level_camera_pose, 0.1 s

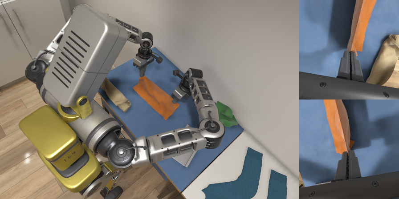R 229 885 544, -19 98 -3, 67 15 73, 2. L 57 885 702, -2 98 -19, -67 -15 -73, 1. Base. Camera 1789, 9 85 52, 99 -11 0
R557721386481598497567515573002 L514721426498598481433485427001 B500500500

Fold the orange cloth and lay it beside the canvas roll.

R560725389479598495567519572005 L517725429496598479433482428000
